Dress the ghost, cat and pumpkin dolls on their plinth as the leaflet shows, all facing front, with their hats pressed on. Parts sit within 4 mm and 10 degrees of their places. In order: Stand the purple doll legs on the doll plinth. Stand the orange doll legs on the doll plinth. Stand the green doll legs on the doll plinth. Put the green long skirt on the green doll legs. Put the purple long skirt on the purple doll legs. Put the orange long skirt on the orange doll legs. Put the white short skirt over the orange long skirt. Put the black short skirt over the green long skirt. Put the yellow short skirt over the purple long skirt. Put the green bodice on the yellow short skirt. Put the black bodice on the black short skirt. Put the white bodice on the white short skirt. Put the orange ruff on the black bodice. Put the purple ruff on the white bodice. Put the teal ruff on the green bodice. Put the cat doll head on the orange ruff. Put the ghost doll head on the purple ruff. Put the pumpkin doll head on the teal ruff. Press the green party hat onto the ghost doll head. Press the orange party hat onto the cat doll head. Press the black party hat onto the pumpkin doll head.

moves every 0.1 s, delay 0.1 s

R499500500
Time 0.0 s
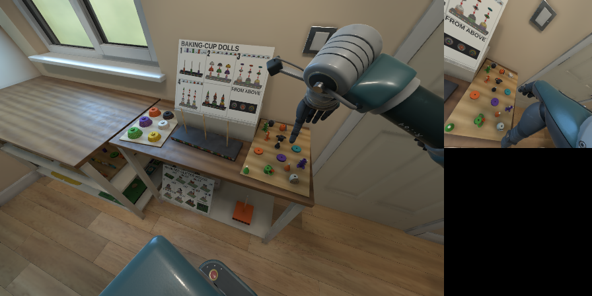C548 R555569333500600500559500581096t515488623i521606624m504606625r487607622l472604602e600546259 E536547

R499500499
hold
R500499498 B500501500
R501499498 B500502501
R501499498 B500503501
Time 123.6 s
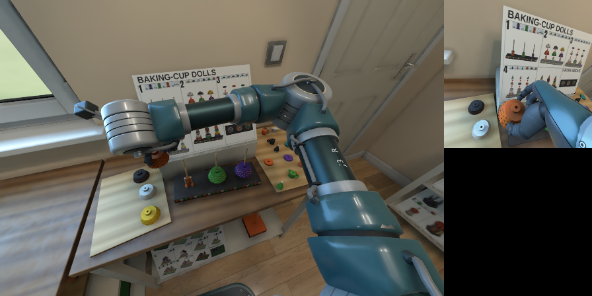C544 R453580328467594508524500597035t515512624i515579625m506545566r490542559l479540554e542538323 E486543

R533501505
R526506505
R516513503t499506500
R506517500
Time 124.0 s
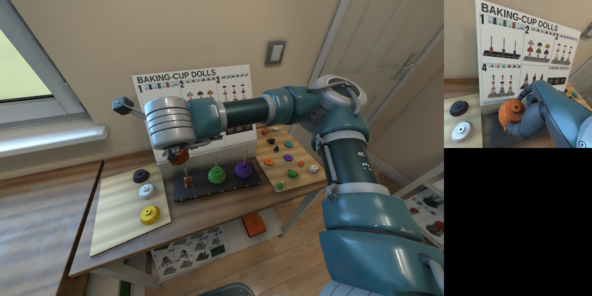C544 R467581330467594509525500597035t515512624i515579625m506545566r490542559l479540554e557540322 E486543

R500517499
R499514498
R500509498
R500506498
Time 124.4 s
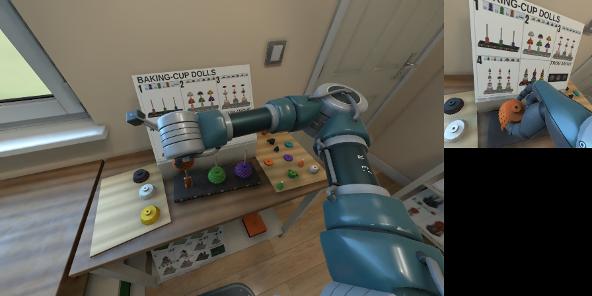C544 R469587330467594509525500597035t514512624i515579625m506545566r490542559l479540554e559543322 E486543

hold
hold
hold
hold
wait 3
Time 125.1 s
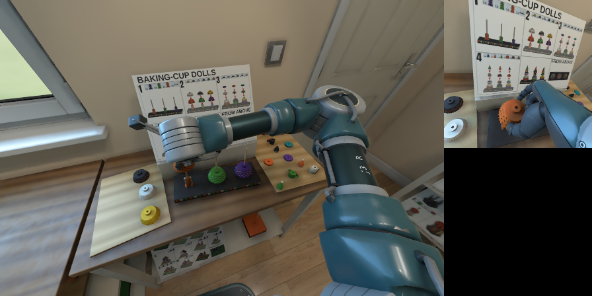C544 R469589330467594508525500597035t514512624i515579625m506545566r490542559l479540554e559544322 E486543

hold
R499500499
R498500499
hold
hold
Rt501507500
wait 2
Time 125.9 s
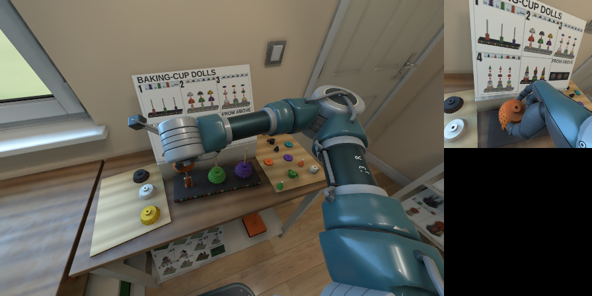C544 R469589330467594508525500597035t514512624i515579625m506545566r490542559l479540554e558544322 E486543

hold
R499501499
R499503499
R499505498
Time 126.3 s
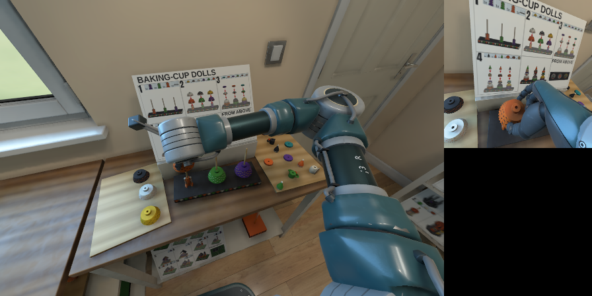C544 R469589330467594509525500597034t515513625i515579625m506545566r490542559l479540554e558544322 E486543

R500506498
R500506498
R499506499
R499506499
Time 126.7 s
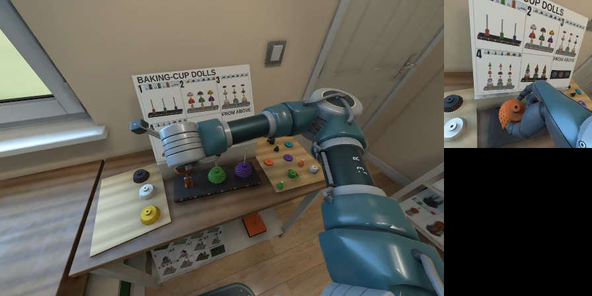C544 R469592330467594509525500597034t515513625i515579625m506545566r490542559l479540554e558546322 E486543

R499506499
R499505499
R499505499
R499504499
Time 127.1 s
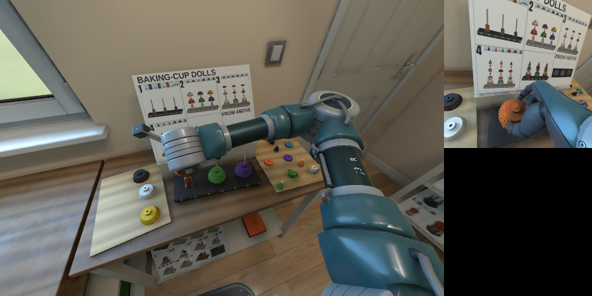C544 R469595330467594508525500597034t515513625i515579625m506545566r490542559l479540554e558547323 E486543

hold
hold
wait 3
R500503499
R500506499
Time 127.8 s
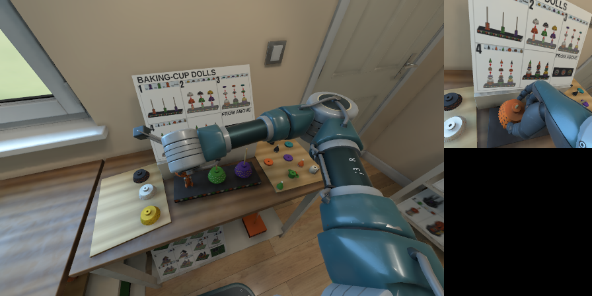C544 R469595330467594508525500597034t515513625i515579625m506545566r490542559l479540554e558548323 E486543

R501511499
R501515500
R500518499
R500519498
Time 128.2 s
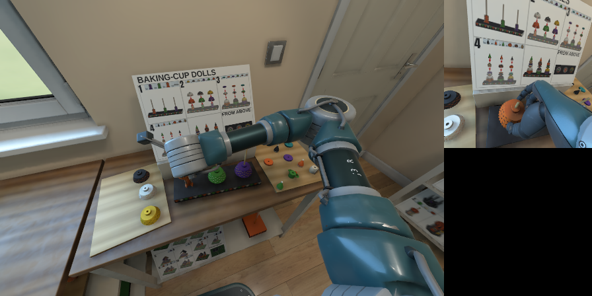C544 R469600330467594508525500597034t515513625i515579625m506545566r490542559l479540554e558550323 E486543

R500518498
R500516499
R500514499
R500513498
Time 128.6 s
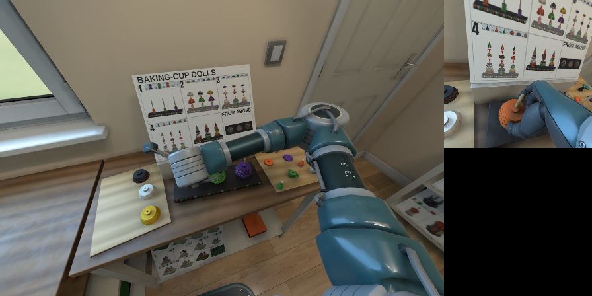C544 R469608330467594508525500597034t515513625i515579625m506545566r490542559l479540554e558555323 E486543

R499511498
R499510499
R499508499t500505499i500494500
R499507499
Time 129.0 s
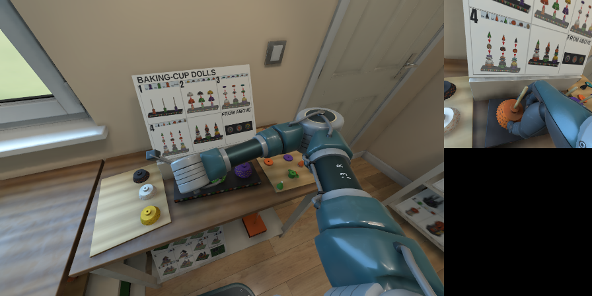C544 R469613330467594509525500597031t515515625i515577625m506545566r490542559l479540554e558558324 E486543

R499505499t501506499
R499505499
hold
Rt500504500i501496500
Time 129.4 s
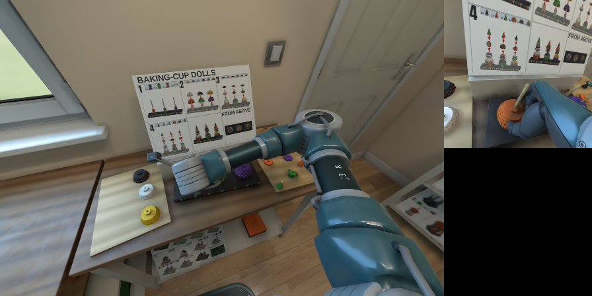C544 R469614330467594509525500597030t515515624i515577625m506545566r490542559l479540554e557559324 E486543

Rt500501500i500498500
Rt500499500i500501500
Rt500499500i500501500
Rt500499500i500501500
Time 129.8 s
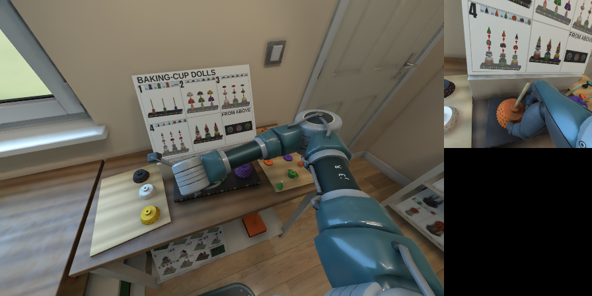C544 R469615330467594509525500597033t515513624i515578625m506545566r490542559l479540554e558559324 E486543

Rt500498500i500502500
Rt500495500i500506500m500500501r500500501l500500501
Rt500493500i500508500m500499504r500498503l500499502
Rt500495500m500499505r500499505l501498503
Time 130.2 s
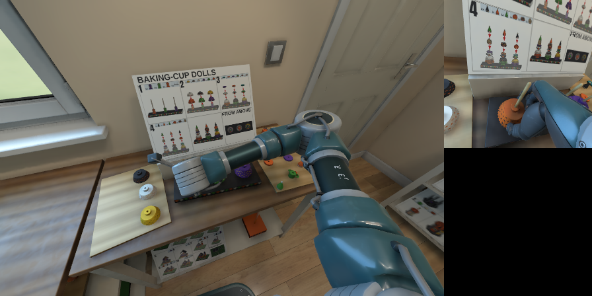C544 R469615330467594508525500597037t515511624i515581626m506545566r490542559l478540554e558559324 E486543

Rm500500505l501498503
Rm500500504r500500503
Rl500500502
Rr500500502
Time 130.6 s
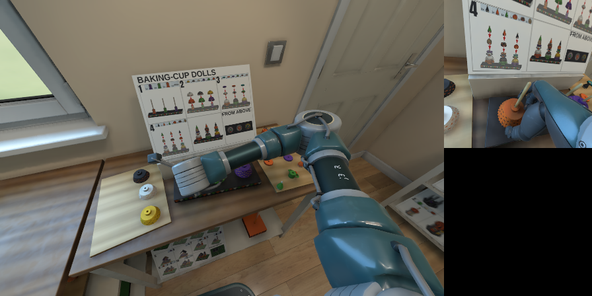C544 R469615330467594508525500597045t515506624i515587625m506544573r490540565l479538558e558559324 E486543

hold
Rl500501501
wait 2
R499495499
R499490499
R499481498
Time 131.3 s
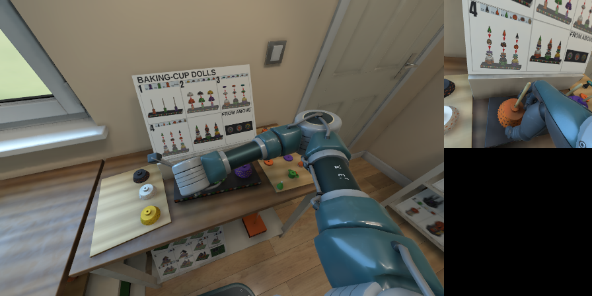C544 R469614330467594508525500597045t515506624i515587625m506544574r490540566l479539560e558559324 E486543

R500472498
R499462499
R499456500i500501500
R499452500
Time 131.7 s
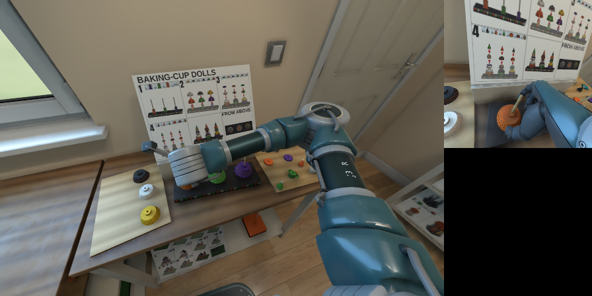C544 R469603330467594509525500597045t515506624i515587625m506544574r490540566l479539560e558552323 E486543

R497452498500501499500
R485461494500506500500
R471474490500510500500e458471501
R462488488500513499500e446465497
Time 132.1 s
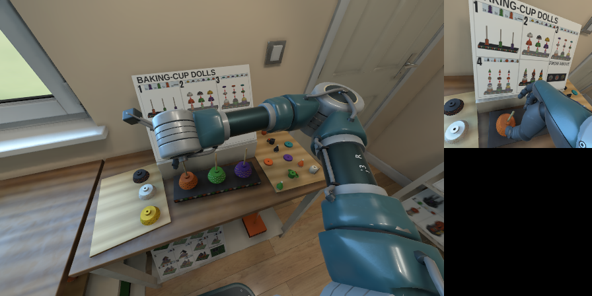C544 R467584330467594510529500596045t515506624i515588625m506544574r490540566l479539560e554542323 E486543

R460496486500515499500t500501500e442464491
R460502485500516500500i500499500e440469487
R460507486500515500500e442473483
R465520491500510500500e451487485
